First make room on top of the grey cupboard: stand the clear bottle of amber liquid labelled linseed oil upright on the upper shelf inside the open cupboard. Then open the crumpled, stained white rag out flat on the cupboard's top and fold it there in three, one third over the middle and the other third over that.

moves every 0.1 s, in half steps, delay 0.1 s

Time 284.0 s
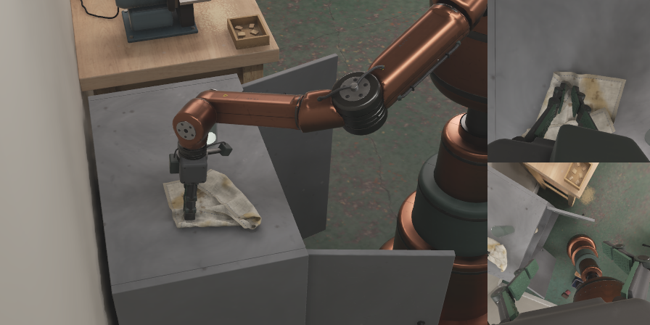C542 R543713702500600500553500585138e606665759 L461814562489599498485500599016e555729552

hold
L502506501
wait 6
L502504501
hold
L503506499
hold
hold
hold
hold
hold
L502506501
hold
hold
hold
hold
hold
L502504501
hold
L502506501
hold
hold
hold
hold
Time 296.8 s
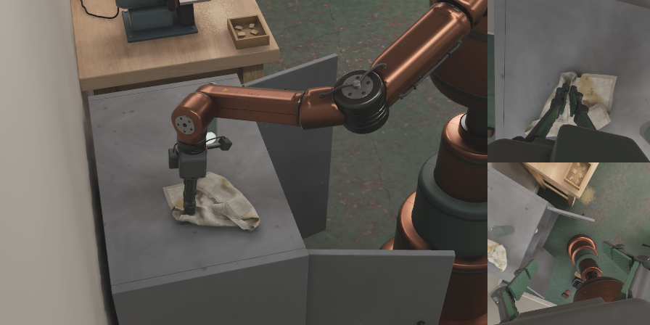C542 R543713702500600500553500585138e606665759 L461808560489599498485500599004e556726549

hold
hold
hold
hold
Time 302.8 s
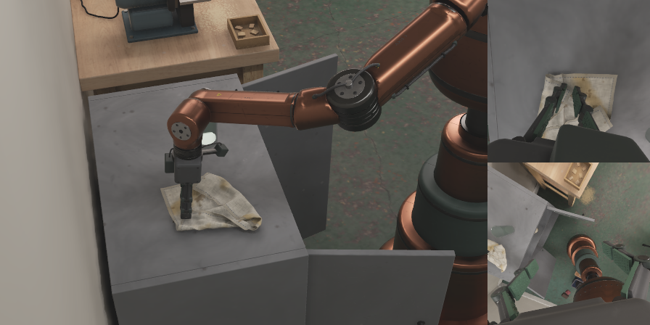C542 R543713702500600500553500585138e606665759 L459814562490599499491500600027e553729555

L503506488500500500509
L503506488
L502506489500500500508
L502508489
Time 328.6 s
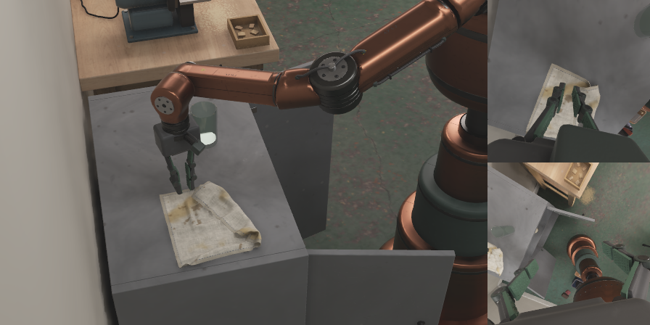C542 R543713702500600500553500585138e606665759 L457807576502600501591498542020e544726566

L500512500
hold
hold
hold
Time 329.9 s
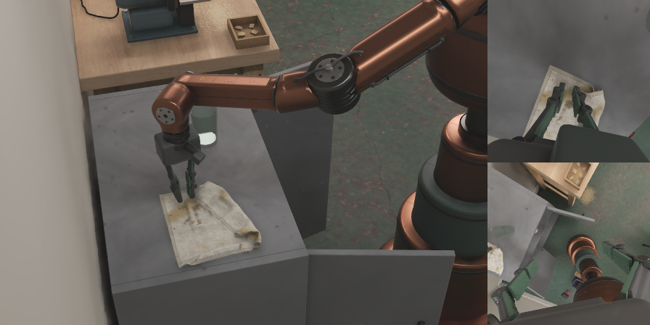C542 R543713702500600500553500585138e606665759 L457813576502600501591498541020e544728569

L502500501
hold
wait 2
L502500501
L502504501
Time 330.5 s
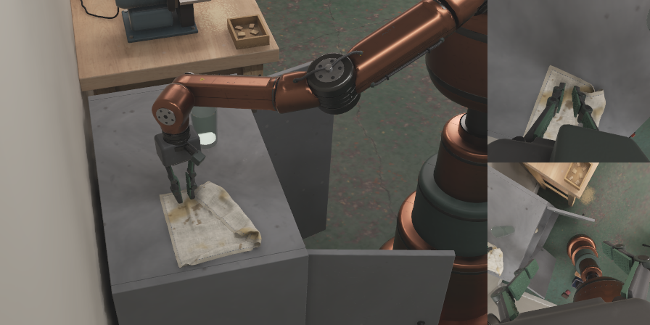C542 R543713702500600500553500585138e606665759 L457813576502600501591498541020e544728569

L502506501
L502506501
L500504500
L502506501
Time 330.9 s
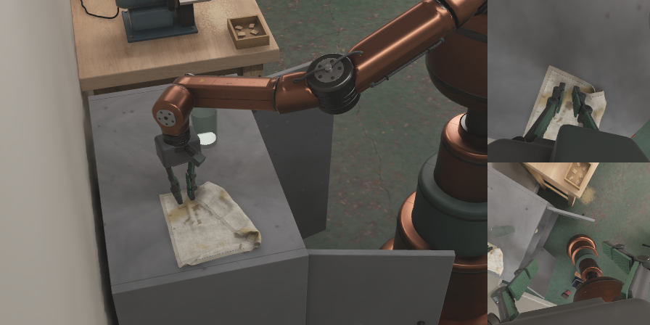C542 R543713702500600500553500585138e606665759 L457814576502600501591498541020e544728569

hold
hold
L506506502
L508506503500500500508
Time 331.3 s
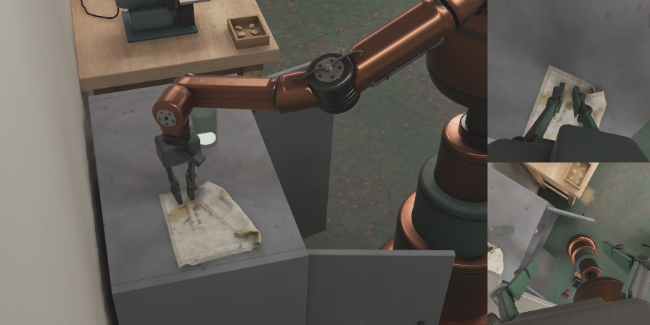C542 R543713702500600500553500585138e606665759 L457814576502600500591498541020e544729569

L511506505
L513506506501500498516
L513506506
L513506506501500498507
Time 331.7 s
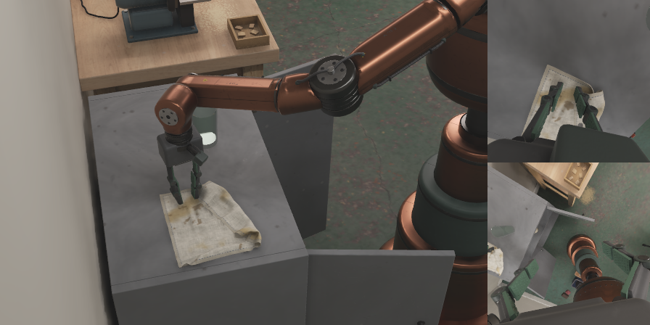C542 R543713702500600500553500585138e606665759 L459814577502600501591498541037e545729567

L513508506
L513508506500500500510
L513508506
L513506506501500498509
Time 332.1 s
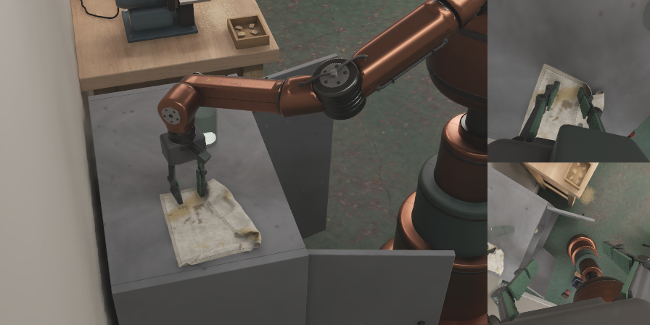C542 R543713702500600500553500585138e606665759 L460814577501600500591499541050e547729565

L513506506
L511506505501500498508
L513508506
L511506505500500500508
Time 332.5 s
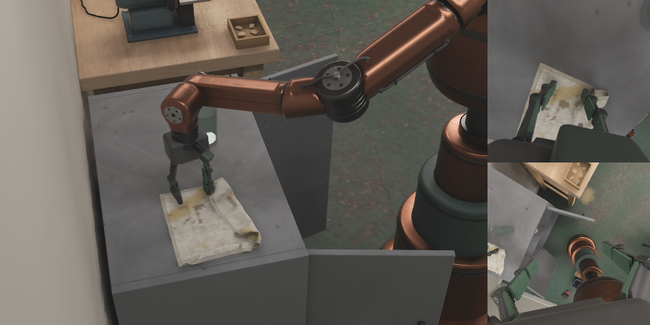C542 R543713702500600500553500585138e606665759 L462814578501600500591499541065e548730563

L513506506
L511506505501500498507
L511506505
L510506504501500498507
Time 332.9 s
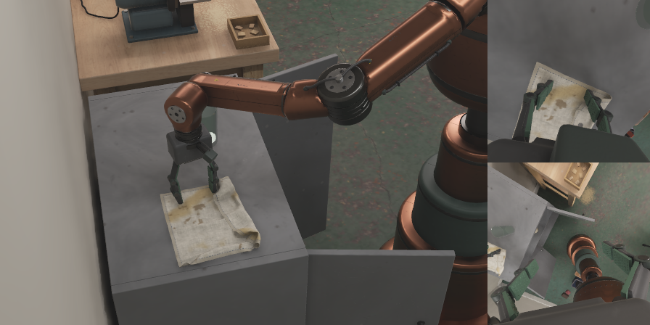C542 R543713702500600500553500585138e606665759 L464814579502600501591498541082e549730561

L511506505
L510506504500500500506
L511506505
L508506503500500500505
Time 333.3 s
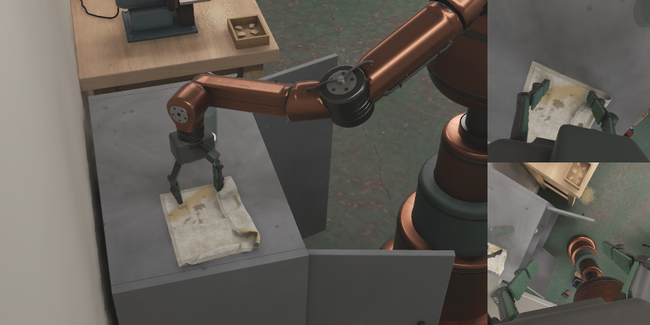C542 R543713702500600500553500585138e606665759 L465815580501600500591499541092e550730560

L510506504
L508504503501500498505
L510506504
L510506504501500498505
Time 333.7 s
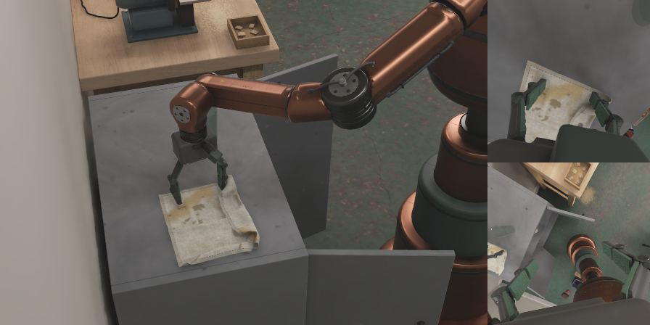C542 R543713702500600500553500585138e606665759 L466816580501600500591499541104e551731559

L510506504
L508504503500500500504
L510506504
L508504503501500498504
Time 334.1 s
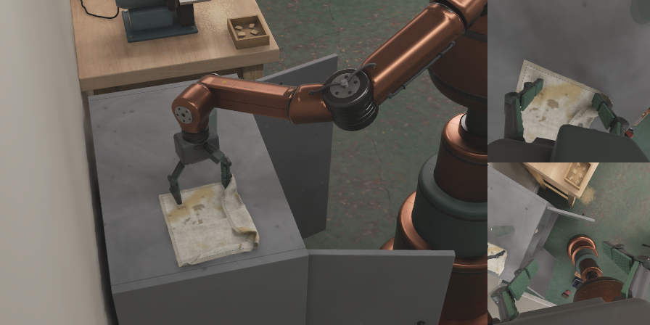C542 R543713702500600500553500585138e606665759 L468816581501600500591499541114e552731558

L508506503501500498500
L507504504501500498504
L508506503
L507504504500500500503
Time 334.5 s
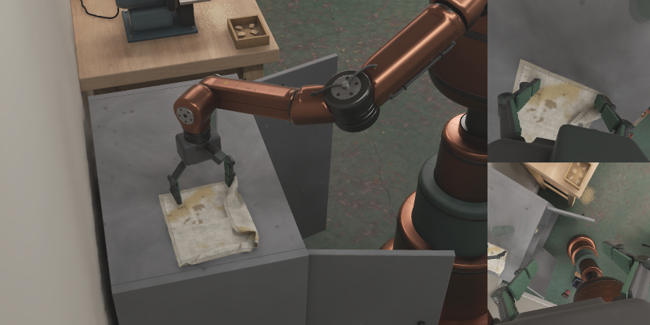C542 R543713702500600500553500585138e606665759 L469817581502600501591498541123e552731558

L508506503
L505504503500500500503
L506504502
L505502503501500498503
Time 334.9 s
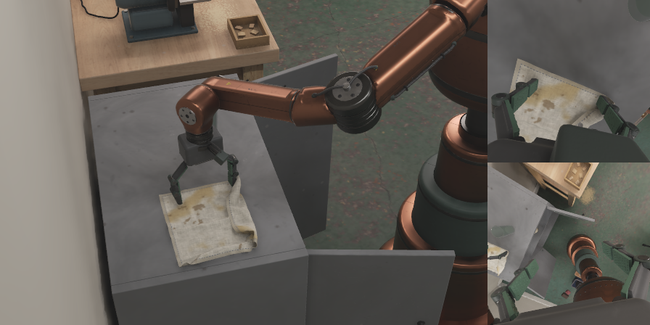C542 R543713702500600500553500585138e606665759 L470818582501600500591499541131e553732557

L505504503
L503502502
L503502502500500500500
hold
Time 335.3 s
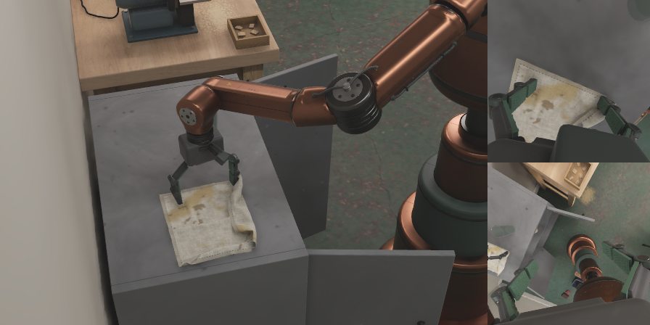C542 R543713702500600500553500585138e606665759 L470818582502600501591498542135e553732557

L502504501
hold
hold
L502502501
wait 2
L502498501
L502494501
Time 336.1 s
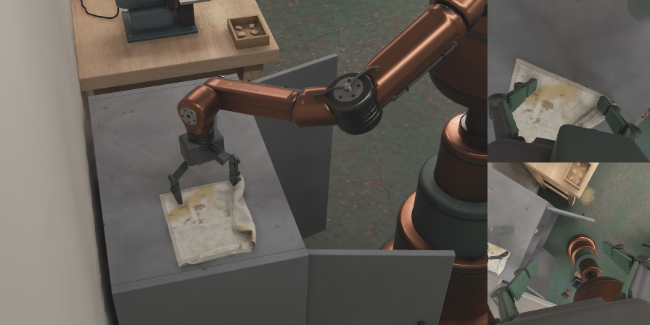C542 R543713702500600500553500585138e606665759 L470818582501600500591499542134e553732557

L502486501
L500478500501500498490
L500470500500500500490
L500466500500500500460
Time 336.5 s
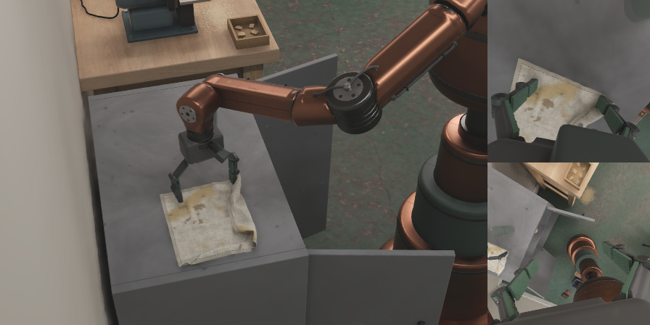C542 R543713702500600500553500585138e606665759 L470816582502600501591498541123e553731556

L500464500500500500460
L500466500500500500460
L506468502500502500460
L511470505500504500460
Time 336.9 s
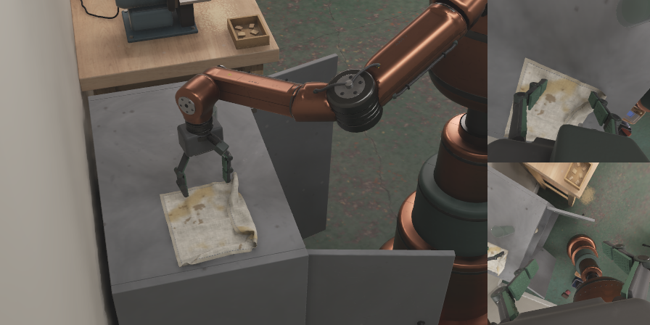C542 R543713702500600500553500585138e606665759 L471809582501600501591498541086e553728554

L516472508501506498460
L521476511501506498460
L526478512501504498460
L527482513500504500461
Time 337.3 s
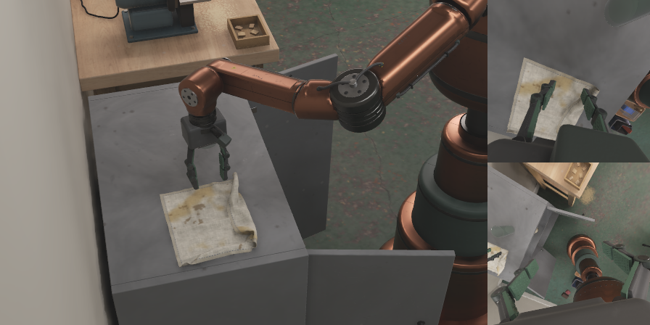C542 R543713702500600500553500585138e606665759 L474805584502600501592498538054e555726550

L530484512500506500500
L532488513501506498500
L530494512
L530504512
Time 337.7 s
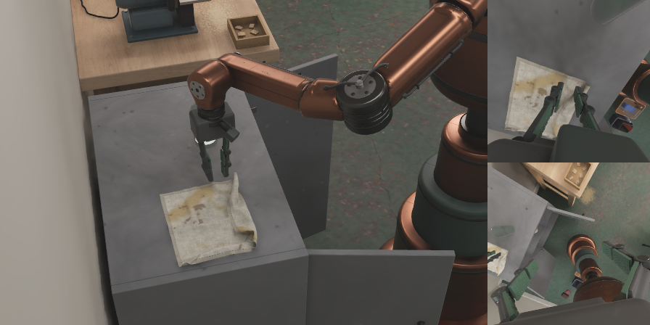C542 R543713702500600500553500585138e606665759 L479803586502600501593498536025e558724547

L526512512
L521514508
L515512507
L511510505
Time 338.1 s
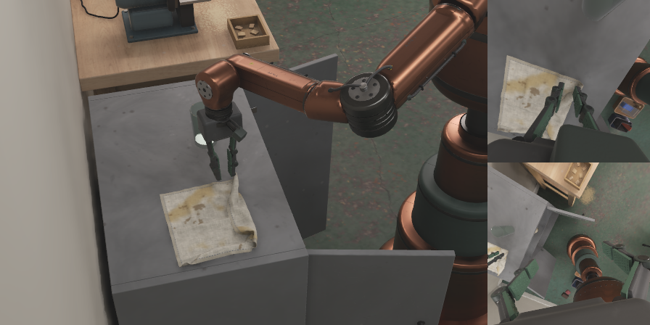C542 R543713702500600500553500585138e606665759 L482805587502600501593497535024e559725545

L508508503
hold
hold
hold
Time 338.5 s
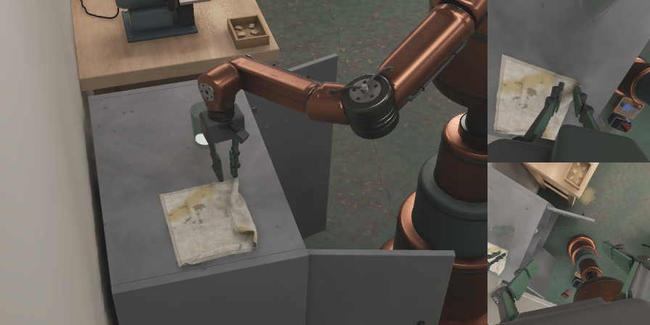C542 R543713702500600500553500585138e606665759 L483806588503600501593497535024e560725545

hold
L498498499
L493498496500502500500
L488500493500504500500
L483502489499506502500
L481506485499506502500
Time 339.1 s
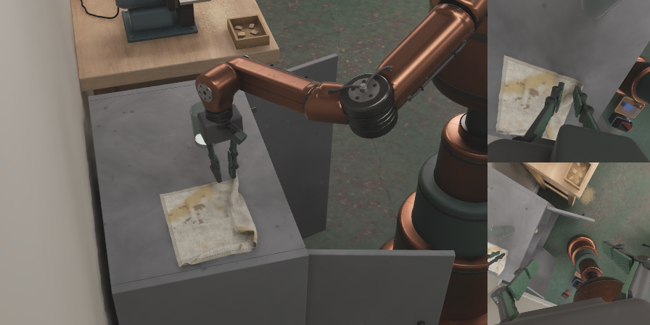C542 R543713702500600500553500585138e606665759 L481807586502600501594497533024e559726546

L478508486499508502500
L482514487
L489520491499506502500
L498524496
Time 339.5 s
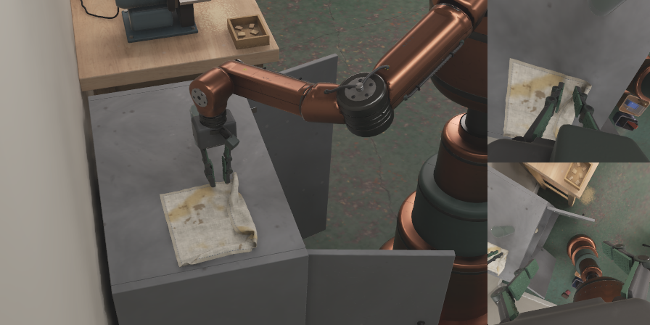C542 R543713702500600500553500585138e606665759 L478809584502600501595498530024e558727548

L501522498
L502518501502502501500
L500514500
hold
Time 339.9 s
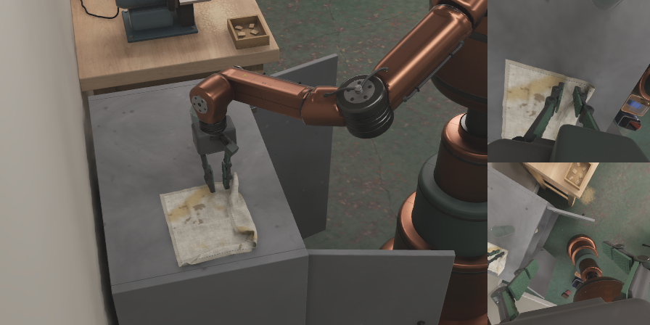C542 R543713702500600500553500585138e606665759 L478813584502600501596498528024e558728549

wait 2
L502498501
hold
L502500501
L502502501
L502504501
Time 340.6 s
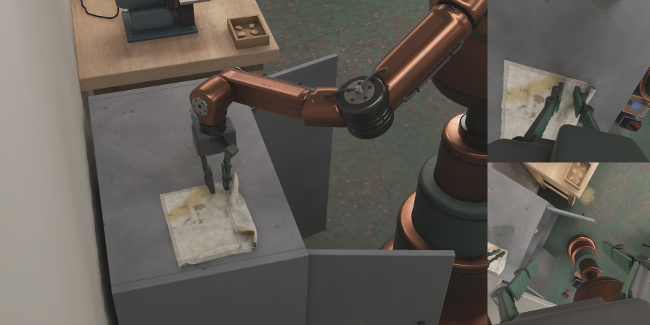C542 R543713702500600500553500585138e606665759 L478813584502600501596498528024e558729549

L502506501
L502506501
L502506501
hold
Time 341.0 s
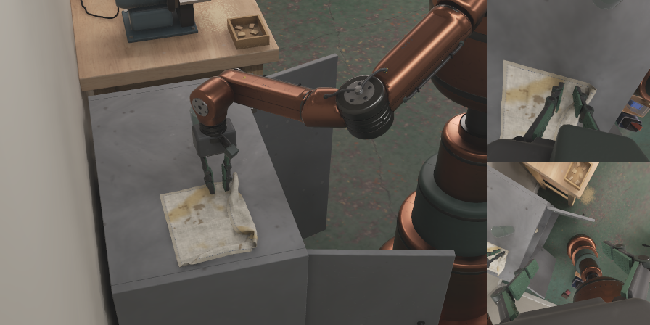C542 R543713702500600500553500585138e606665759 L478814584501600501596498528024e558729549

hold
hold
L506506502
L511506502498500499508
L512508503
